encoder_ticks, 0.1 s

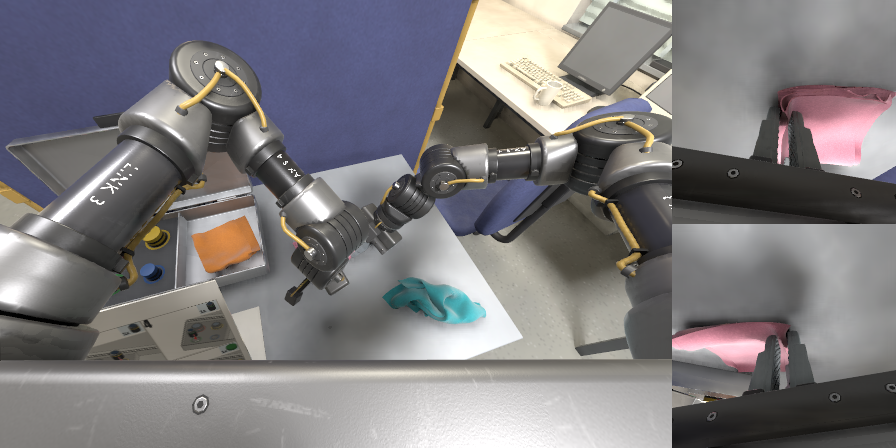R joints 82 28 -110 107 -40 4 32, 428 -46 18, -16 54 -83, -75 -61 -26, 10. L joints 95 -12 -123 123 -69 -30 165, 373 15 17, 33 -5 -94, 81 53 25, 12. Torso joints 714. Base. Head 0 56. Camera 119 -1 598, 56 0 -83, 0 -100 0
2983,2361,801,3268,1594,2089,2417,10,3126,1912,650,3447,1258,1708,3929,12,714,0,0,2048,2047,2687

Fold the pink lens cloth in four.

2984,2356,803,3261,1593,2092,2418,7,3125,1913,645,3442,1256,1706,3923,7,714,0,0,2048,2047,2687
